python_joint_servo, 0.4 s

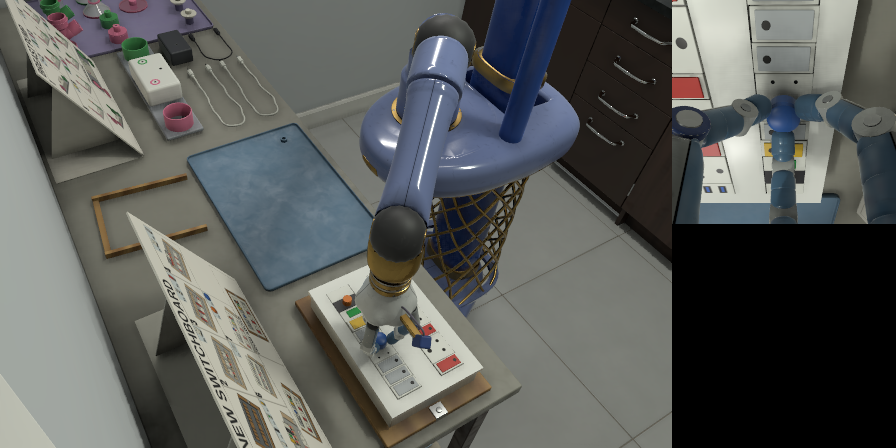R joints -50 54 -5 59 5 67 75, 467 448 90, 0 0 -100, 87 -49 0, 20, tips 0 -19 146, 16 8 146, -15 8 146. Torso joints 523. Base. Camera 816 844 927, -36 -57 -74, -87 49 5
arm.servo_j([-0.876, 0.937, -0.091, 1.036, 0.084, 1.171, 1.305])
arm.gripper.move(0.020)
arm.move_thumb(0.000, -0.019, 0.146)
arm.move_index(0.016, 0.008, 0.146)
arm.move_middle(-0.015, 0.008, 0.146)
torso.move(0.523)
base.move(0.000, 0.000, 0.000)

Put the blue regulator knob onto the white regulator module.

arm.servo_j([-0.877, 0.941, -0.091, 1.034, 0.084, 1.169, 1.307])
arm.gripper.move(0.005)
arm.move_thumb(0.000, -0.011, 0.143)
arm.move_index(0.008, 0.003, 0.142)
arm.move_middle(-0.007, 0.003, 0.142)
